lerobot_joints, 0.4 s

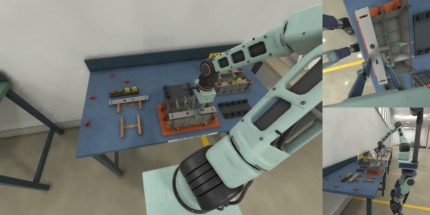R joints 74 35 59 130 -48 41 -70, 362 -145 136, 0 0 -100, 100 -1 0, 35. Torso joints 403. Base. Camera -8 121 730, 58 -12 -81, -20 -98 0
{"j1.pos": 74.0, "j2.pos": 34.7, "j3.pos": 59.1, "j4.pos": 129.8, "j5.pos": -48.1, "j6.pos": 41.1, "j7.pos": -69.8, "grip.pos": 25, "t1.pos": 402.8, "forward.pos": 0.0, "left.pos": 0.0, "turn_left.pos": 0.0}

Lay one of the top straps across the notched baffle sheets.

{"j1.pos": 73.4, "j2.pos": 35.1, "j3.pos": 58.2, "j4.pos": 129.7, "j5.pos": -48.6, "j6.pos": 40.7, "j7.pos": -69.1, "grip.pos": 0, "t1.pos": 402.5, "forward.pos": -0.2, "left.pos": 0.1, "turn_left.pos": 0.0}
